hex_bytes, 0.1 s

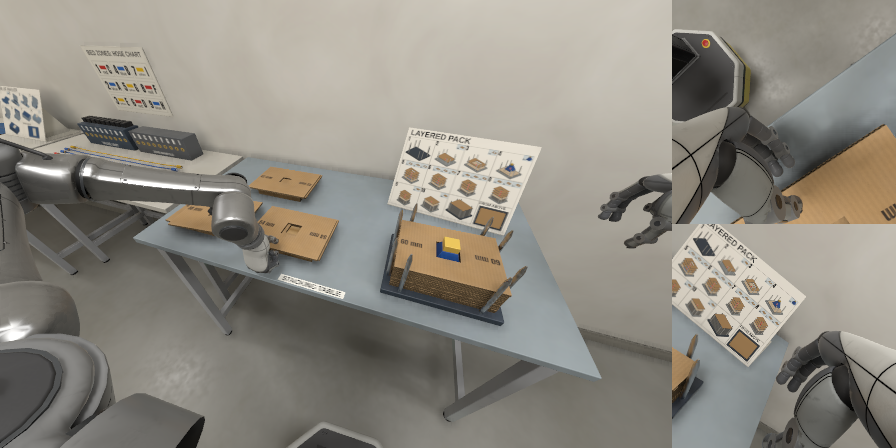R 550 291 319, 1 100 8, 33 -8 94, 56, tips 13 15 134, 26 87 135, 7 87 135, -11 43 71. L -185 491 443, 25 58 78, 17 -82 55, 31, tips 15 -28 134, 26 -75 135, 7 -74 136, -11 -44 71. Base. Head 14 41. Camera 554, 0 66 75, 100 0 0

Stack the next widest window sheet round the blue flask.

8008008008008008007528008008008008008008008008008008008008017E485D800800800C9E8057EA800800816800800819800800800800800800800800800
